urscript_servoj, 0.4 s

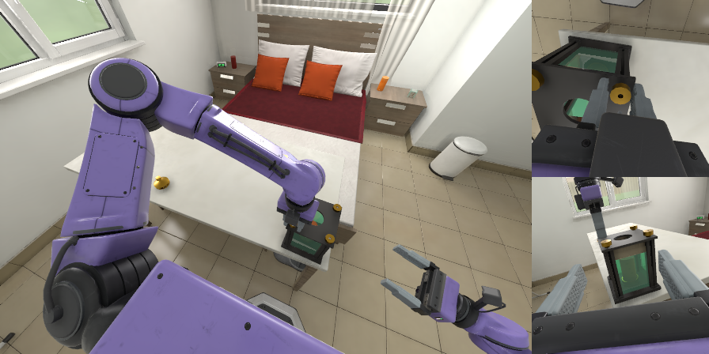R joints 125 112 22 121 151 65 -136, 356 -228 189, 28 96 4, 96 -28 0, 94. L joints 125 25 58 122 -48 -72 -81, 368 46 186, 0 -2 -100, 6 100 -2, 32. Torso joints 761. Base. Camera 120 30 692, 58 25 -77, 39 -92 0
servoj([2.1808, 1.9517, 0.3915, 2.1075, 2.6287, 1.1404, -2.3718]) # right
rq_move(0) # right
servoj([2.1871, 0.4349, 1.0143, 2.1307, -0.8459, -1.2507, -1.4147]) # left
rq_move(169) # left
set_torso([0.761])
set_base([0.000, 0.000, 0.0000])

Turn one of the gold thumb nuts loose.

servoj([2.1875, 0.4341, 1.0135, 2.1303, -0.8456, -1.2498, -1.4122]) # left
rq_move(185) # left
set_base([0.000, 0.000, 0.0004])
